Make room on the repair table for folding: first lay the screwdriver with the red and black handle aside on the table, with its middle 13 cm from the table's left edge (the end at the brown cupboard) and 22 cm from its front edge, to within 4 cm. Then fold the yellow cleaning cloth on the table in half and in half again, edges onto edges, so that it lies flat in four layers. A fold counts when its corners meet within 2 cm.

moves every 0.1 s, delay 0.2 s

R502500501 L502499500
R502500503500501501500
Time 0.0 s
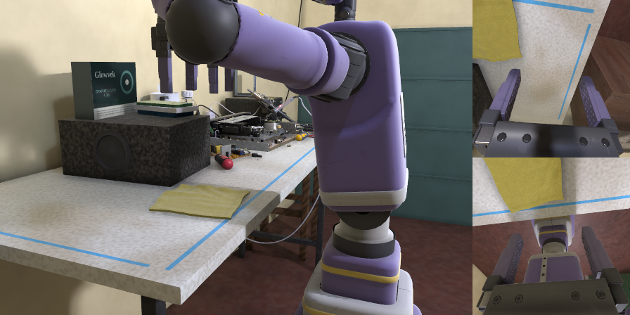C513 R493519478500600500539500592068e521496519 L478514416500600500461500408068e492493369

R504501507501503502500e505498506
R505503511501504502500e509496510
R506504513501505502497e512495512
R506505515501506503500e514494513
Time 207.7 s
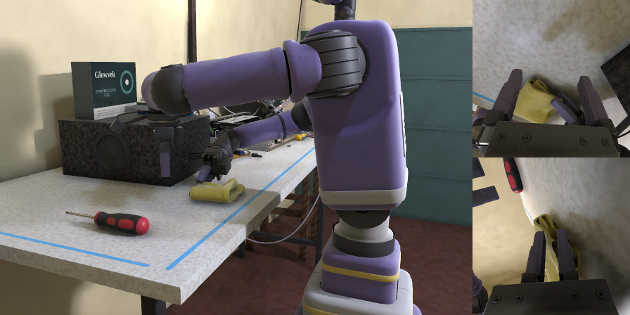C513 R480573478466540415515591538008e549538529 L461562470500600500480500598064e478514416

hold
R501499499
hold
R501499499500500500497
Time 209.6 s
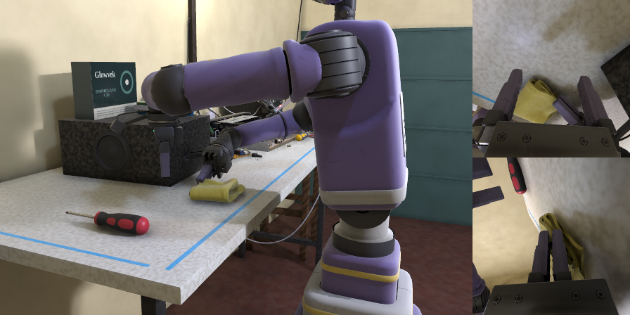C513 R480571479464539416516592536003e551537530 L461562470500600500480500598064e478514416

R505496501499503501500
R505497502499503500500
R504498502500503500500
R505499501500503500500
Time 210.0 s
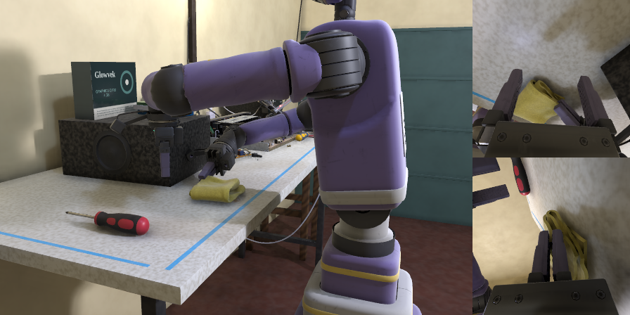C513 R481569480460537417516593534003e554537531 L461562470500600500480500598064e478514416

R505499500500503500500
R504498500500503500500
R504498500500503500500
R504499500500503500500
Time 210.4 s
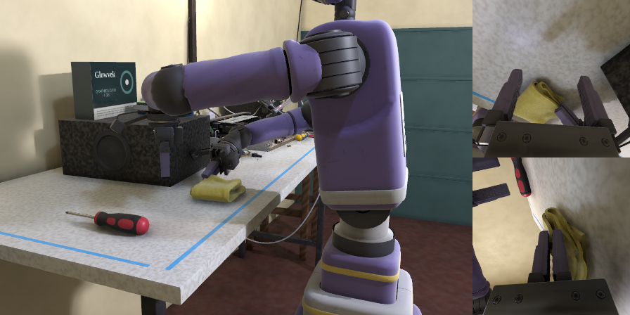C513 R483569481456538419518593533003e557536532 L461562470500600500480500598064e478514416

hold
R503500499500501500500
R503499499500501500500e499498502
R503499499500501500500
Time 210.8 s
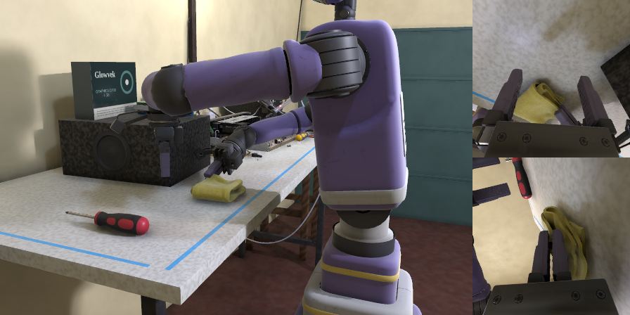C513 R484569481453537420519593532003e559536533 L461562470500600500480500598064e478514416

hold
hold
hold
L503499498500499500500
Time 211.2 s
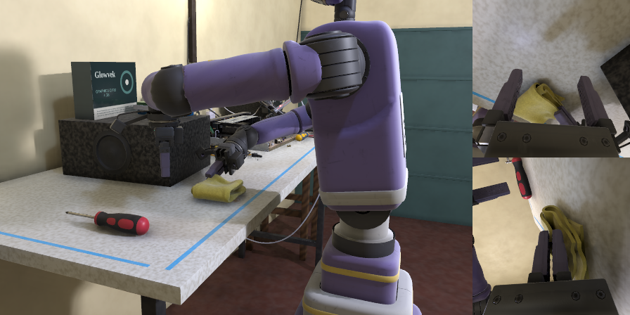C513 R485569481452537421520593532003e559535534 L461562470500600500480500598064e477514416

L505499497500497500500
L507499496500494500500
L509498496500493500503
L510498495501492500500
L510499495501491500494
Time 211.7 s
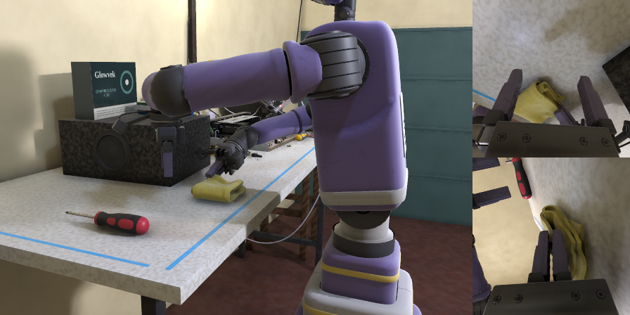C513 R485569481452537421520593532003e559535534 L463562469500600500474500597064e477514414

L512499495500489500494
R501500499 L514499495500487499500e500498497
L515499495500486499494e500499497
L516499495500485500494
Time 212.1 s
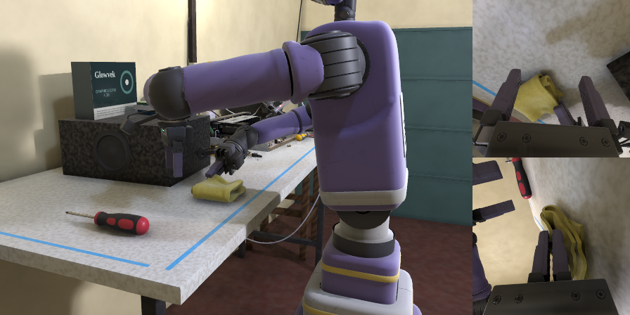C513 R485569481452537421520593532003e559535534 L468562467500600501459499591061e477514411

R501500499 L517500495500484500500
L517501496500483499494
L517502496500483499500
R501500499 L516503496500484500496
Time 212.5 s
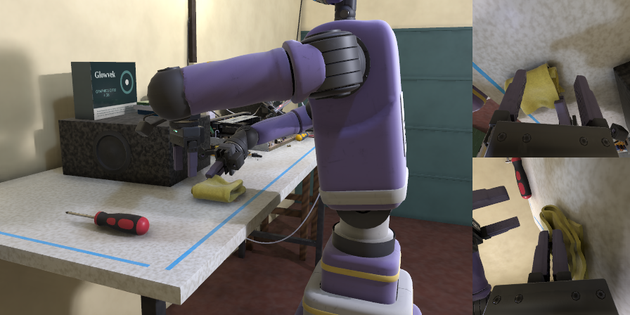C513 R485569481452537421520593532003e559535534 L474562466500600501439499579050e477515409

L515504496500486500500
R502499499 L514505496500487500500
R502499499 L513506497500488500500
L511506498500490499496
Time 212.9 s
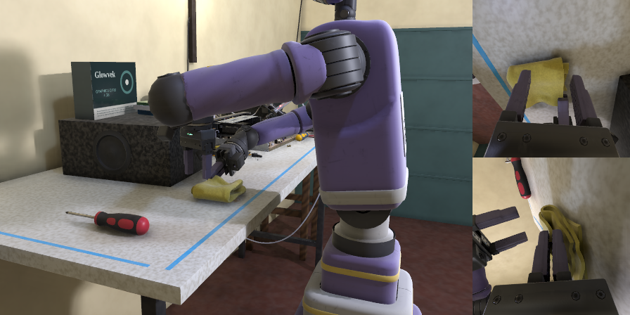C513 R485569481452537421520593532003e559535534 L481564464500600501422499563045e478518408

R501500499 L509505498500492499500
L508504498500493500500
L506503499500494500500
R501500500 L505502499500496500500
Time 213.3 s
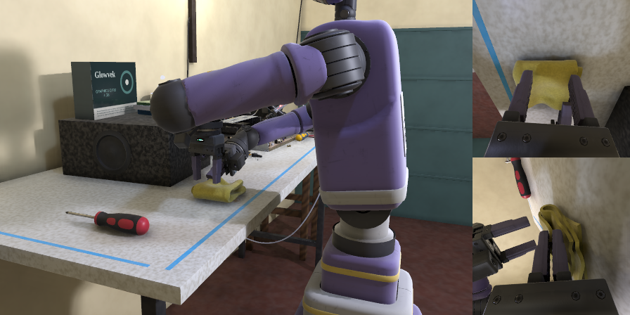C513 R485570481452537421520593532003e559535534 L485566464500600501414500550041e479520408

L504501499500498500500
R501499499 L502500499500499500503
hold
hold
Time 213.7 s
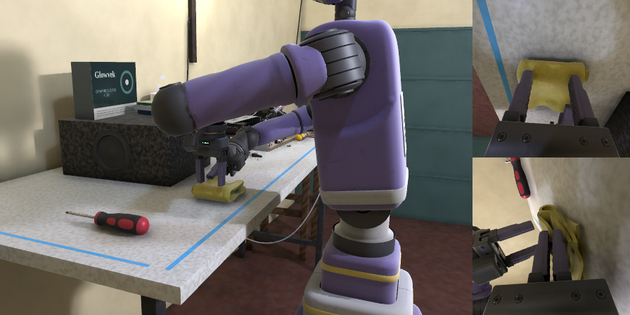C513 R485570481452537421520593532003e560535534 L487567464500600501411500546041e479521408

L501500499500500500496
hold
hold
hold
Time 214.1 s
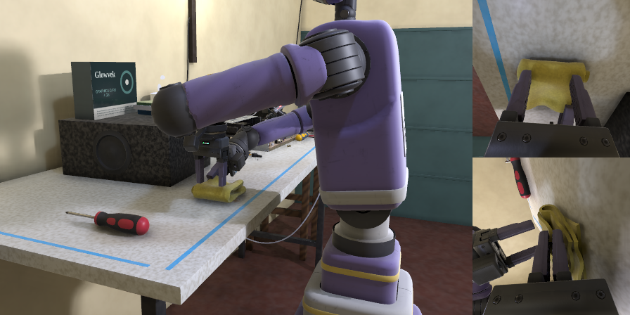C513 R485570481452537421520593532003e560535534 L487567464500600500411500545041e479521408

L501500500
L501502501500500500506
L502505502
L503507502
L502507501
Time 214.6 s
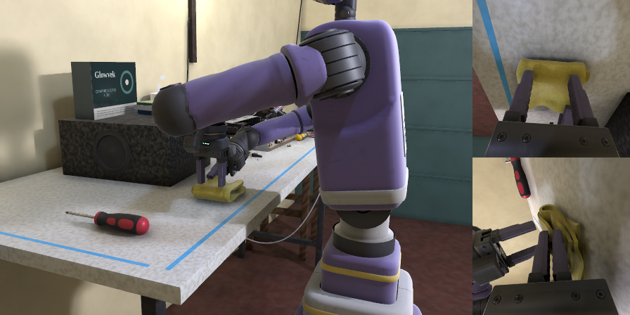C513 R485570481452537421520593532003e560535534 L487568464500600500411500545046e479522409

L501507500
L500505499
L501503498
L501502498
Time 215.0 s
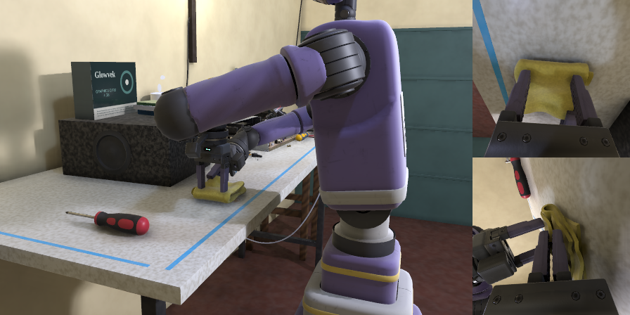C513 R485570481452537421520593532003e560535534 L487572465500600500411500545046e480523410

hold
hold
hold
L501500499
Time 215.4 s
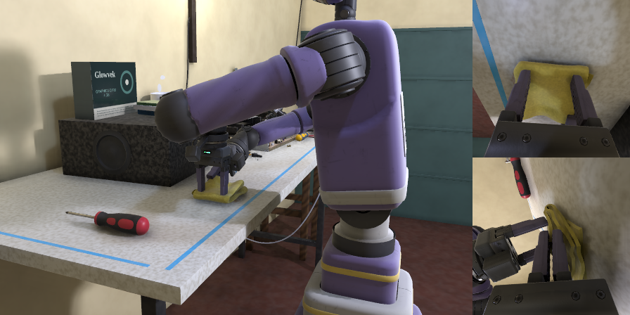C513 R485570481452537421520593532003e560535534 L487572465500600500411500545046e480523410

L501502499
L501504499
L501505499
L500504499
L500504499
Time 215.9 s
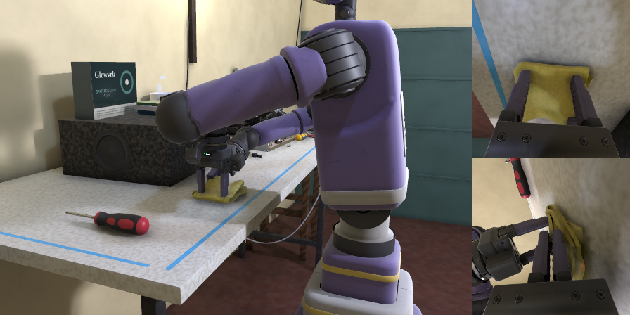C513 R485570481452537421520593532003e560535534 L488574465500600500411500546046e480524410

hold
L500503499
hold
L501503499
L501504499
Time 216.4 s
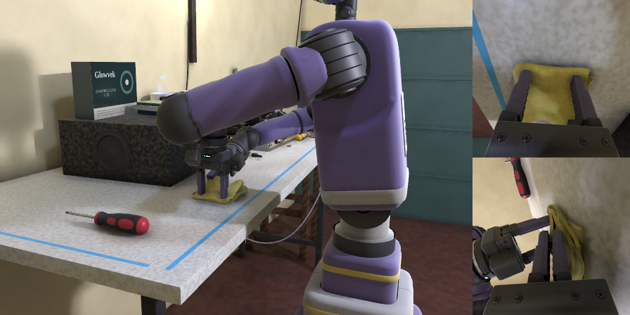C513 R485570481452537421520593532003e559535533 L487575465500600501411500546046e480524410

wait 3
R501498500500500500515
R500497499500500500511 L500504499
R500496499
R500496498500500500507
R499496498
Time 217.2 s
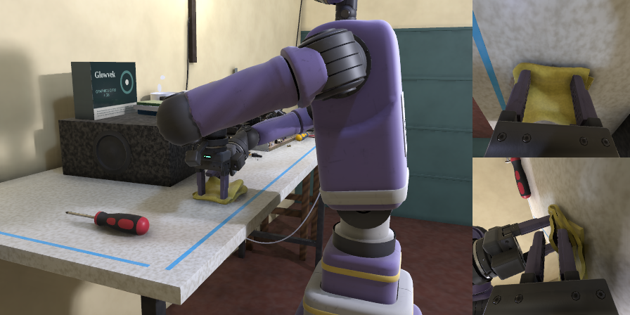C513 R485569481452537421520593532014e559535534 L487575465500600500411500546046e480525410

R499495498
R501496499
R503498502500500500503
R504499504
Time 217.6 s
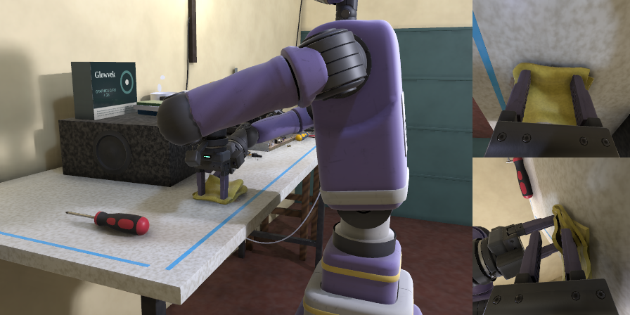C513 R485568480452537421520593532023e559534534 L487575465500600500411500545046e480525410

R505499506500500500504
R505498508
R505497509500500501504
R507497509
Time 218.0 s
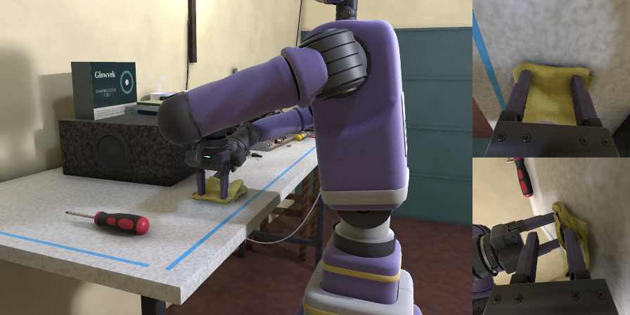C513 R486567483452537421520593532030e561533535 L487575465500600500411500545046e480525410

R509498508500500500505
R509497508
R509496507500500500504
R509496505
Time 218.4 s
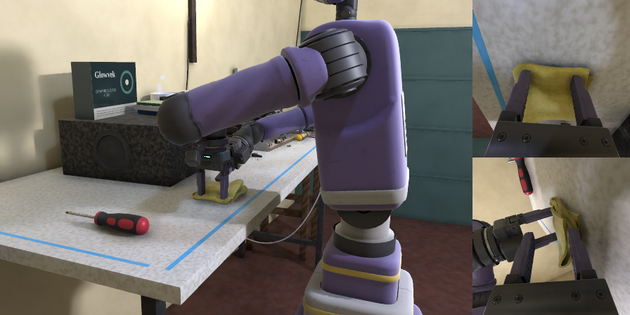C513 R489566487452537421519593532039e565532536 L487575465500600500411500545046e480525410

R509496504500500500503
R508497502
R506497499
R504498499
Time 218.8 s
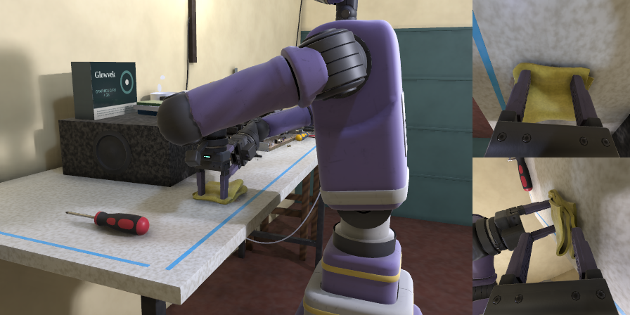C513 R493565490452537421519593531046e569529537 L487575465500600500411500545046e480525410

hold
hold
hold
R501499499502498499500 L501503499
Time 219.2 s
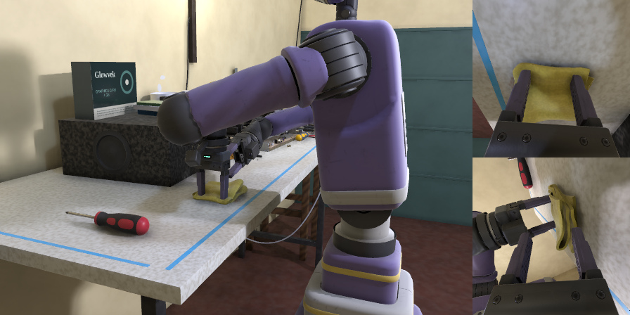C513 R494564490452537421519593531046e570529537 L487575465500600500411500545046e480525410

R501499498503496499500 L501501499
R502498498503496499500 L500500499
R502499498503496498504 L500500499
R502498498503496498500 L501499498
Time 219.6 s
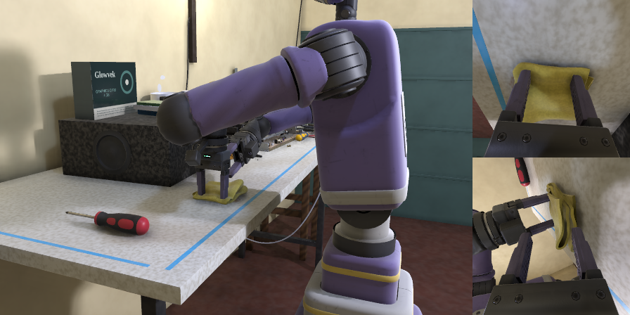C513 R495564490456540420519592535046e568528538 L487575465500600500411500545046e480524410

R502498498503495498500 L501497498
R503498497504494498500 L501496499
R503498497504494499500 L501496499
R502497498504494498500 L501495499
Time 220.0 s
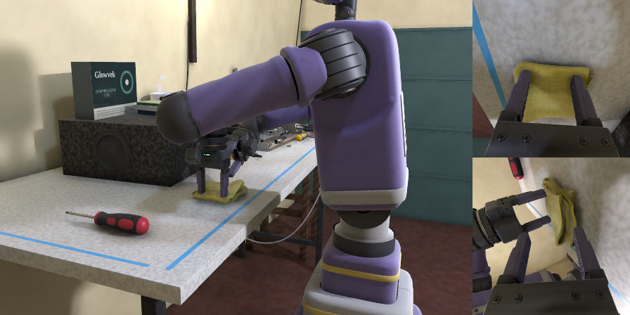C513 R495564489463546419519589541050e566527538 L487573465500600500411500545046e480524409

R502497498505493498500 L501494499
R503498498506493498503 L500494498
R503498497506492498500 L500494498
R502498497507491498500 L500494498
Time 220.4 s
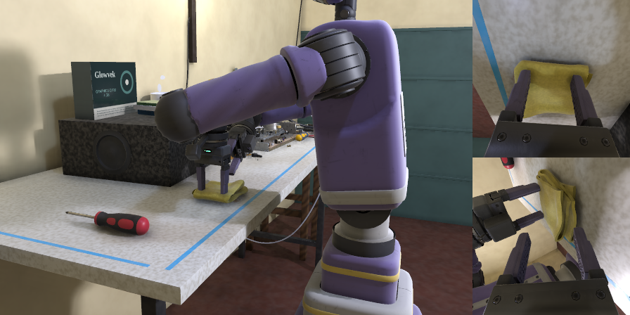C513 R496563489473552419517585549050e563526538 L487571465500600500411500545046e479523409

R502498498507491498500 L500494498
R503498497507490498500 L500495498
R503498497508489499500 L500495498500500500505
R502498497509489499500 L500494497
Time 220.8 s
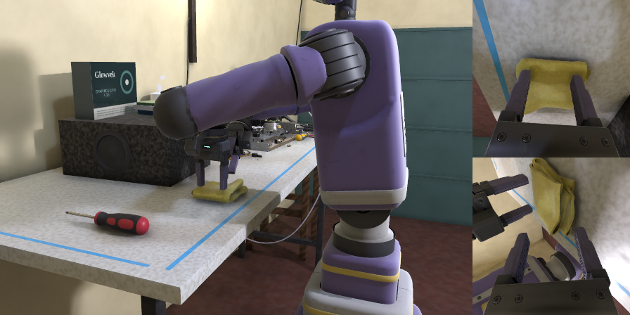C513 R497562488486561422512579560053e558525538 L487569464500600500411500545046e479522409

R502498497510489500503e482494498 L499494496500500500503
R502499496511488500500 L498495494
R502499497511487500500 L497496493500499500500
R503499497511487501495 L496496491
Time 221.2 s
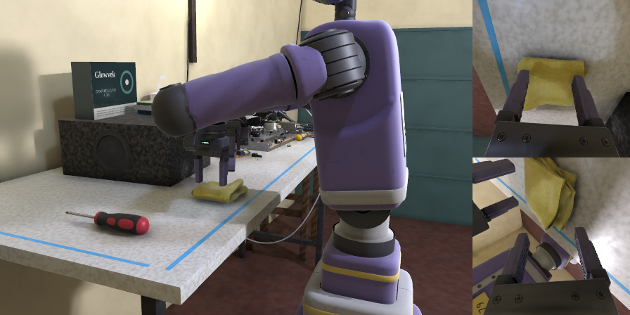C513 R498562488499572431500569572055e551523537 L486567463500600500411500545049e479521408

R503499496512486501496 L496495490500499500504
R502499496512486501500 L496496489
R500499497512486502500 L495497489500499500506
R500500497512486503500 L495497489
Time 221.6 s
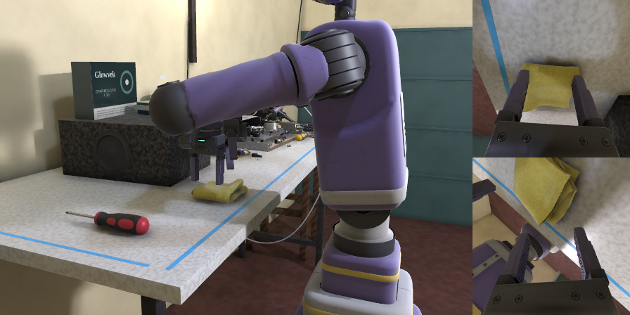C513 R498562487511583446483556581052e544521535 L484565459500600500410500544053e479520404

R500500497511486503500 L496497490500499500500
R500499497510486504500 L497498491
R500499497510486504500 L497499491500499501503
R500499497509486505500 L497499491
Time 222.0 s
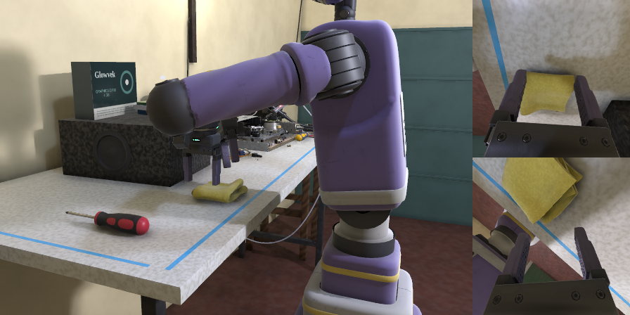C513 R498562486517592463463540584052e538519533 L482564455500600500410500543055e479519399

R500500497507486505504 L497499492500499500500
R500500496506487505500 L497499492
R499501496506487505500 L497499492500499500503
R499501496506488504497 L498499493
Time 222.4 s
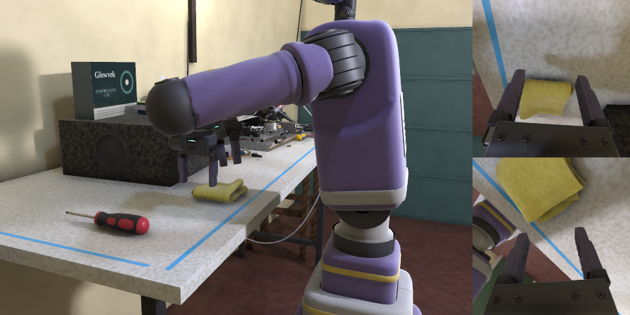C513 R497562484516596478443527578056e533518530 L480564451500600501409499542058e479518395

R499501496505488504500 L499499493
R499501496504488505500 L499499493500499500500
R499501496504489504500 L498499494
R499501496504490504500 L498499495
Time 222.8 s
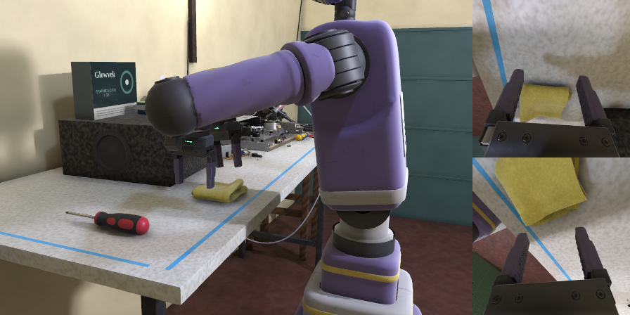C513 R496563483512599488428517567053e530518528 L479564448500600501409499540061e480518392

R499502497503491504500 L498499494500500500504
R500502497502491503500e495497497 L499500495
R500502496502492503500 L500500496
R499502497502493503504 L499499496
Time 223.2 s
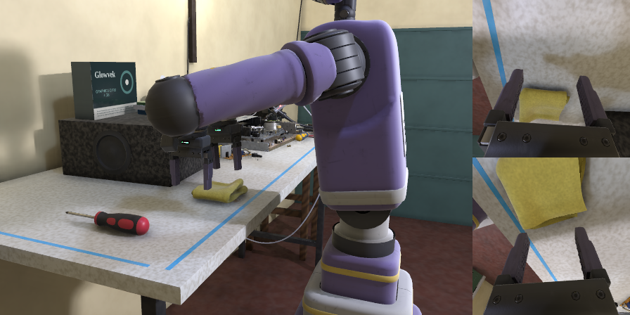C513 R495564481508600494418510556053e528517526 L478564446500600501408500540065e481518390

R499501497502493503500 L499499496500499500500
R500501498502494503500 L499499496
R501501498501494503500 L500500497
R500501498501494502500 L500500497
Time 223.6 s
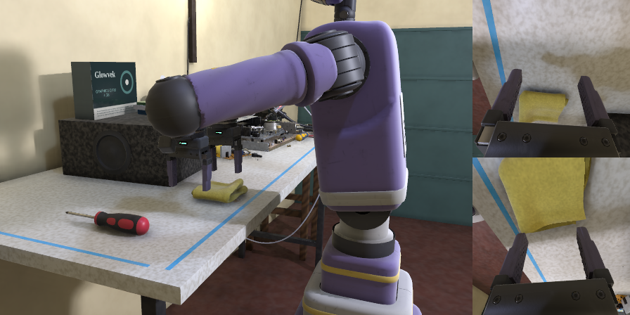C513 R495565480504600498412505548057e527517525 L477564444500600501408500539065e481517388

R500501498501495502500
R500501498501496502500 L500499498
R500501499500496502503 L500499498
L501499498
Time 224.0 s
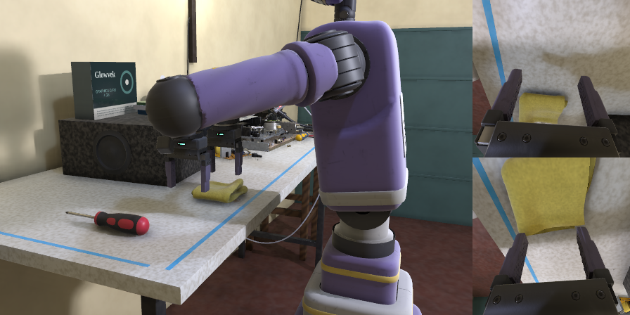C513 R494566479501600500409501541057e526517524 L476564443500600501408500540065e481517387

hold
R501499500500500500496
hold
R501499500500500500496
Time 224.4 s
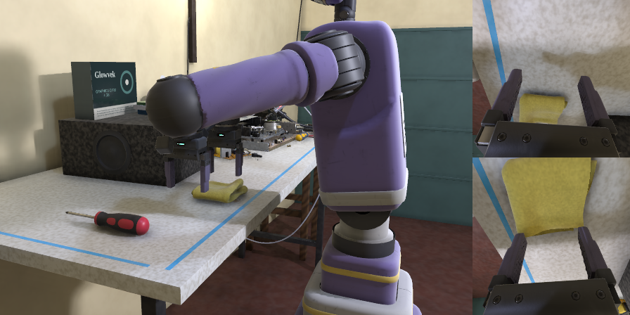C513 R494566479500600500408500539060e526517525 L476564443500600501408500540065e482517387

hold
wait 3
R502500500500500500503
hold
R501499500500500500495 L502499502
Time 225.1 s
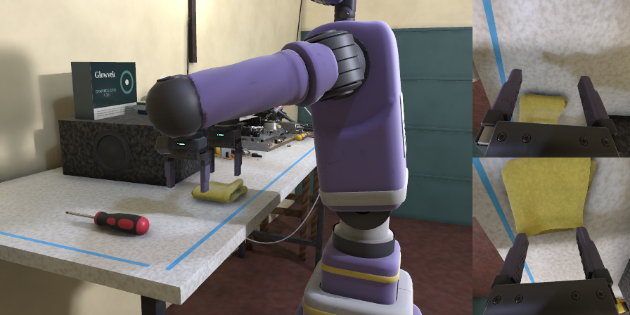C513 R494566479500600500408500539058e526517524 L476564443500600501408500540065e482517387

R501499500
hold
hold
hold
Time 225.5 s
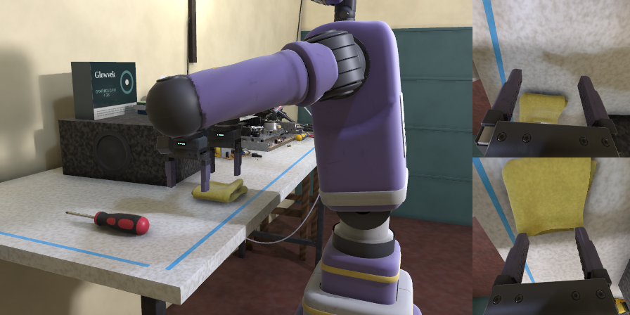C513 R494566479501600500408501539054e526517524 L477564443500600501408500540065e481517387

hold
R502500500500500501497
R503500499500500501496
R504499498500500500496
R505499498500500500496
R506500498500500500496
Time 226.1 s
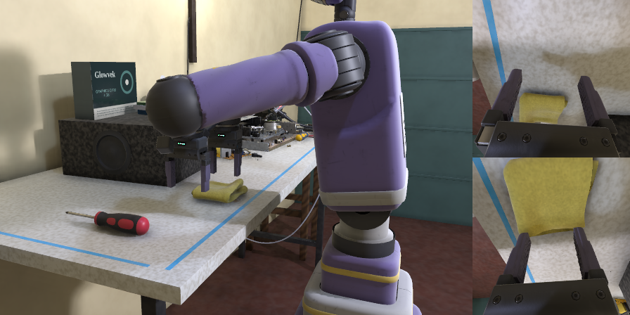C513 R495566479500600500408500539047e526517525 L477564443500600501408500540065e481517387

R507501498500501500496 L501500500
R507500498500501500496
R508500497500500500496
R509501497500500500496
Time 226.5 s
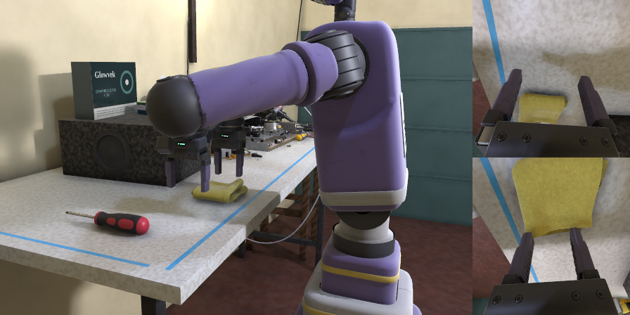C513 R497566478500600500408500539039e527518525 L476564443500600501408500540065e482517387

R510501497500500500496
R511501497500500500496
R510503497500500500496
R507505498500500500496
